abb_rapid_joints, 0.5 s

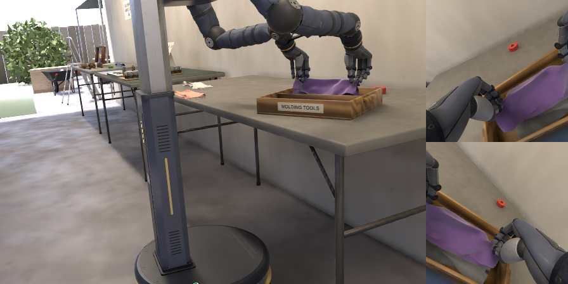R joints 21 34 -34 84 50 -48 -11, 553 -198 901, 0 10 -100, 85 52 5, 0, tips 16 43 122, 21 57 126, 4 56 125, -12 51 121, -27 53 109. L joints 22 1 -64 87 -20 -95 93, 453 -32 902, 8 -4 -100, -85 -52 -4, 0, tips 17 -43 122, 22 -57 125, 4 -54 124, -13 -51 122, -28 -53 109. Torso joints 882. Base. Camera -362 -1419 1086, 29 92 -25, 94 -32 -8
T_ROB_R: MoveAbsJ [20.9,33.5,-33.8,84.5,50.5,-47.5,-10.7], vmax, fine, tool0;
T_ROB_R: g_MoveTo 0.0;
T_ROB_R: Set_thumb [16.3,43.2,122.5];
T_ROB_R: Set_index [20.6,57.5,125.7];
T_ROB_R: Set_middle [4.2,56.5,125.2];
T_ROB_R: Set_ring [-12.4,51.3,121.4];
T_ROB_R: Set_little [-27.4,53.0,109.4];
T_ROB_L: MoveAbsJ [21.6,0.5,-63.7,86.6,-20.2,-94.5,93.2], vmax, fine, tool0;
T_ROB_L: g_MoveTo 0.0;
T_ROB_L: Set_thumb [16.5,-43.0,122.4];
T_ROB_L: Set_index [21.7,-56.9,125.5];
T_ROB_L: Set_middle [4.3,-53.8,124.5];
T_ROB_L: Set_ring [-12.5,-51.0,121.9];
T_ROB_L: Set_little [-28.0,-52.7,109.4];
Set_torso [881.8];
Set_base [0.0,0.0,0.0];

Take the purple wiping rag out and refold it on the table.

T_ROB_R: MoveAbsJ [20.7,34.1,-33.4,85.8,50.6,-47.7,-10.2], vmax, fine, tool0;
T_ROB_R: Set_thumb [16.5,53.9,118.4];
T_ROB_R: Set_index [20.6,46.4,121.7];
T_ROB_R: Set_middle [4.5,51.7,123.1];
T_ROB_R: Set_ring [-12.4,51.1,121.3];
T_ROB_R: Set_little [-27.4,53.5,109.4];
T_ROB_L: MoveAbsJ [21.8,0.6,-63.9,87.8,-20.8,-95.7,92.9], vmax, fine, tool0;
T_ROB_L: g_MoveTo 0.3;
T_ROB_L: Set_thumb [17.1,-53.3,118.1];
T_ROB_L: Set_index [20.8,-48.1,122.3];
T_ROB_L: Set_middle [4.5,-50.5,122.9];
T_ROB_L: Set_ring [-12.5,-50.9,121.9];
T_ROB_L: Set_little [-28.0,-53.1,109.4];
